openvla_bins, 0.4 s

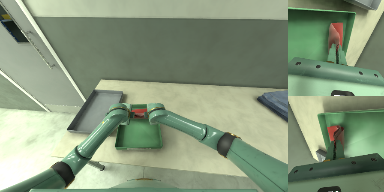R 37 114 616, -10 18 98, 15 97 -17, 4. L -89 116 615, 9 19 98, 14 -97 17, 4. Base. Head 0 46. Camera 1450, 0 -70 -72

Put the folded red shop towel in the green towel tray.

128 136 124 126 128 128 5 128 136 125 128 128 128 4 128 128 128 128 128
